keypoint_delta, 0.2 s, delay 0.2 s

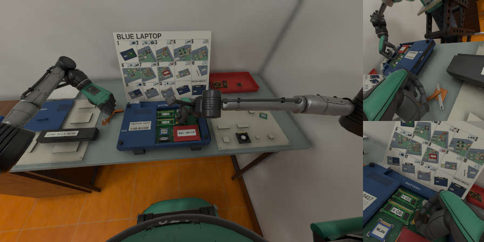R 1 423 329, -29 96 -3, -10 0 100, 8, tips 16 30 123, 16 63 124, 7 44 70, -10 40 62, -21 40 56. L -322 450 369, 8 100 -4, -89 9 44, 0, tips 18 -39 106, 19 -51 107, 7 -44 68, -10 -41 60, -22 -41 55. Base. Head -6 46. Camera 452, 1 80 60, 100 -1 0

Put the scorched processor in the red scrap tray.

R500497500499501508501501492t501510497i501490498m500500496r500500496l500500497 L500500500t500498500i500501499m500500500r500500500l501500499 B500500500
